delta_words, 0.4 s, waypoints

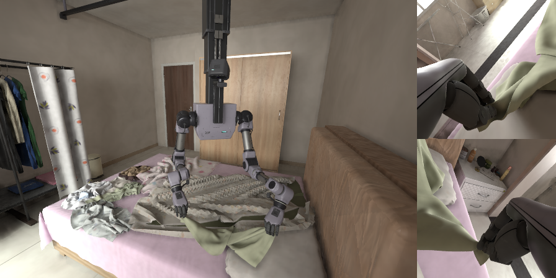R -131 680 865, 9 99 -7, 42 -10 -90, 0, tips 10 45 121, 20 41 122, 5 51 128, -11 47 122, -28 49 110. L 324 702 764, -3 100 -3, 71 4 71, 0, tips 16 -35 123, 21 -49 125, 5 -46 125, -11 -47 122, -28 -49 109. Base. Camera 1380, 0 25 97, 100 -1 0

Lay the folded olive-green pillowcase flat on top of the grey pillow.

R up 1t509524487i499488493m500485492r499501500l499501499 L away 1t503469486i498520490m500508495r500499500l500500501 B500500500
